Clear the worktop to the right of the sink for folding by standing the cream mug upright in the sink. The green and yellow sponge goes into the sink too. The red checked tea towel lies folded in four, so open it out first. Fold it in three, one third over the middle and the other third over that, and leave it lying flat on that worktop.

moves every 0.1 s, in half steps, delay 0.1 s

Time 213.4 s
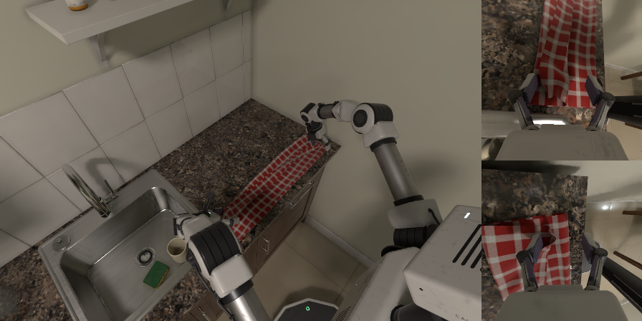C550 R586726456538592497569469435070e596634397 L477726364561562548575472440084e479635295

hold
hold
R501496496
hold
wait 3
R499498498 L501498498
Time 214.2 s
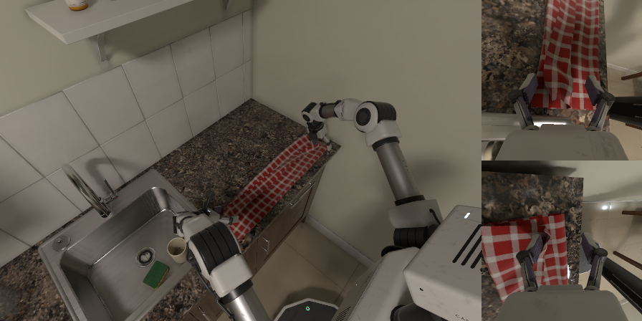C550 R587725456538592497569469435070e598633397 L476727365561563548575473440084e479637295

hold
hold
L499500498
hold
hold
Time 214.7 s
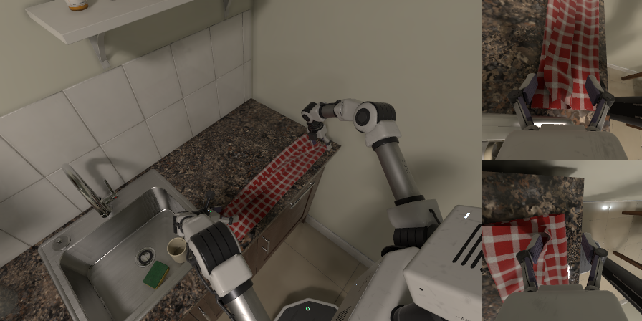C550 R587725456538592497569469435070e597633397 L476727366561563548575473440084e479637295

L502496499498486499500
R501496498 L502496501496474495500
L502496501496468493500
L501494502496466493500
L501496502496468493500
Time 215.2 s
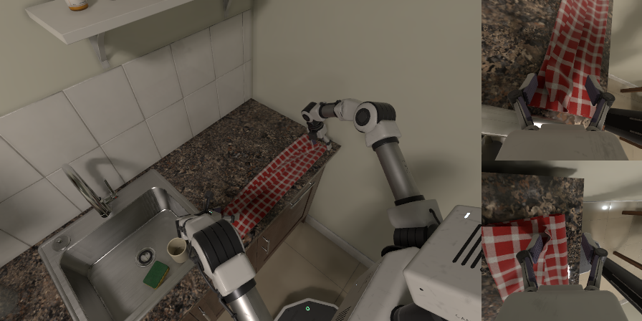C550 R587725456538592497569469435070e597633397 L476726366554562557583468455084e481634295

L502496501496470493500
L508498498497480497500
L513498494
L516498491
L516498489
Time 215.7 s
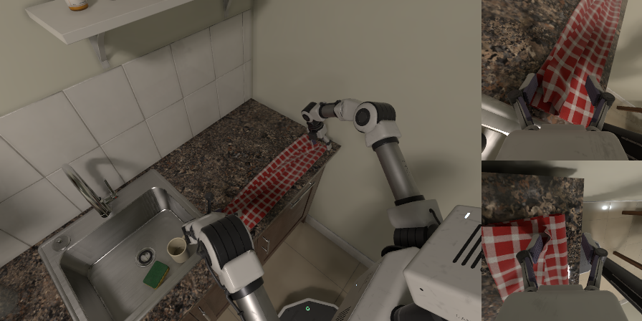C550 R587725456538592497569469435070e597633397 L478726367546562564589464471084e485630296

L516494489
L514490490
L514486490
L512486490
L512486490
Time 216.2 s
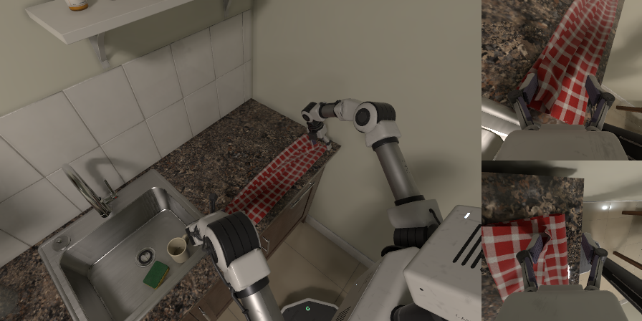C550 R587725456539592497569469435070e597633397 L482724365546562564589465471084e489627296

L510486491
L508490492
hold
hold
hold
R496494499500500500484 L500496492502506499495
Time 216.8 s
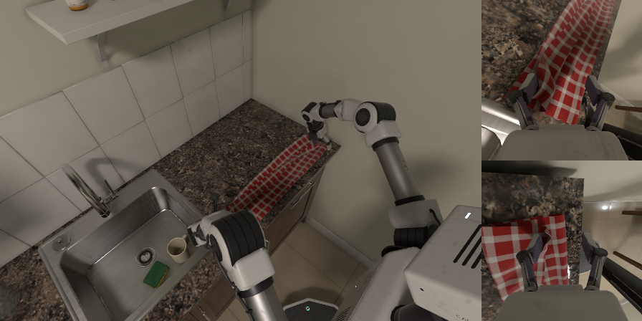C550 R587725456538592497569469435070e597633397 L483722364546562564589464471084e491624296

R492492502500500500468 L498492486502510499490
R488492503 L498490484502514499500
R488494503502500499467 L500490484502514499495
R491496505 L500492484500514500500
R491498507500500500482 L500492484501514502490
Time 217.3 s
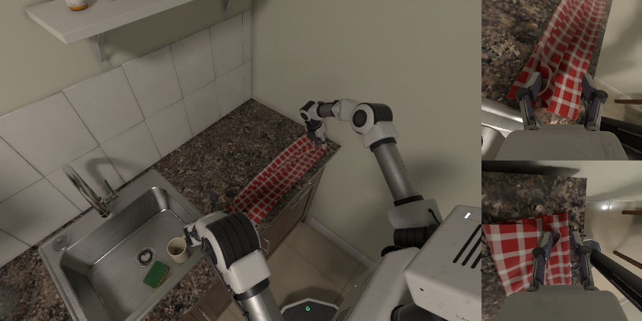C550 R585724457539592497569469435026e595634397 L483721361551561561586465463069e489624295

R491502507 L498492484502516501500
R491504505500500500489 L496492487502516499490
R493502504 L492492486502516499500
R494500502 L494492485502514499500
hold
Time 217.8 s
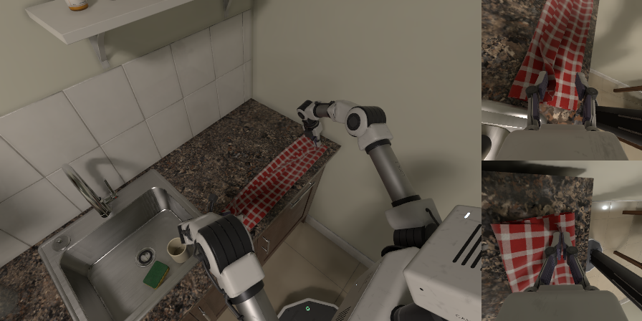C550 R583725460539592497569469435002e592638398 L482719358559560554580465452050e485625293

L500496494500504500500
R501498498
hold
hold
hold
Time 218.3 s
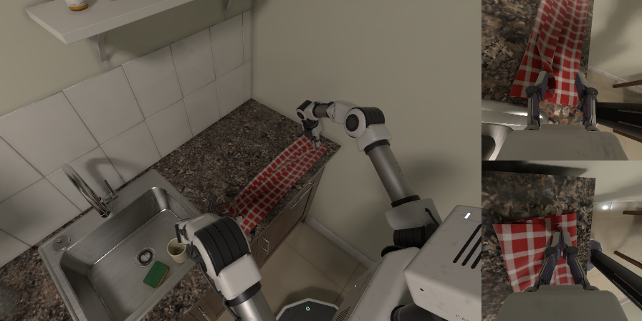C550 R582726460539592497569469435002e591638398 L482719357561560552578466448050e484625292

hold
L496502499500500500486
L492506502500500500471
L491508505
L491510505500500500476
L492512502
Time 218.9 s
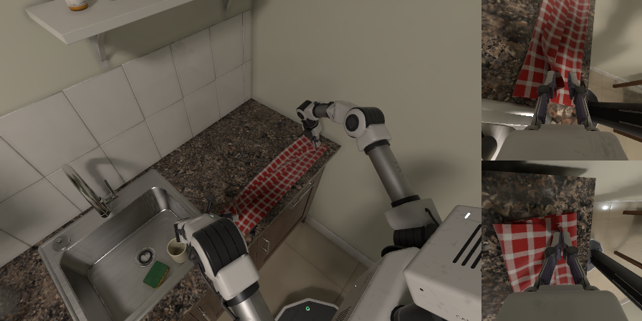C550 R582726460539592497569469435002e591638398 L480720358561560552578466448021e482626292

L492510502502500501495
L494506502
L494504502
hold
hold
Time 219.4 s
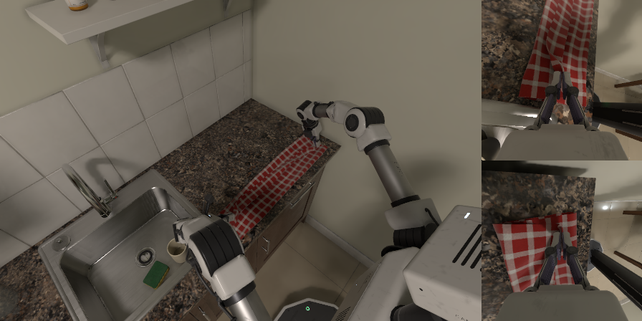C550 R582726460539592497569469435002e591638398 L478723360561560552578466448002e480630293

hold
R503492497 L500490492
R504486499 L498482486
R504484501 L499478482
R504484501 L500480479
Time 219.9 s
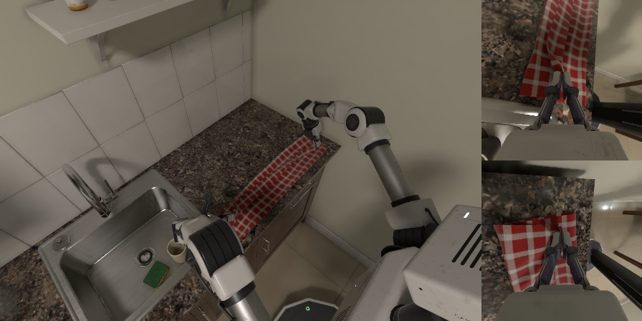C550 R583724460539592497569469435002e592638398 L478721358560560552579467448002e480627292

R506486498 L502484479
R506486498 L505486480
R505490496 L504492484
hold
hold
